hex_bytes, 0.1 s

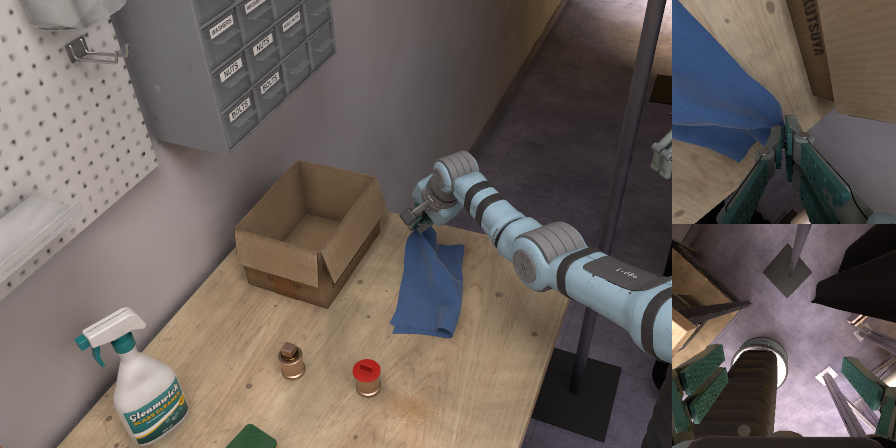R 611 800 1067, 0 100 0, 95 0 30, 120. L 85 861 1024, -22 86 47, -53 -51 68, 2. Camera 1855, -6 64 77, 99 10 0

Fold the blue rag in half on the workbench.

8008008008008008000007D27A08378257FD7BAFFF
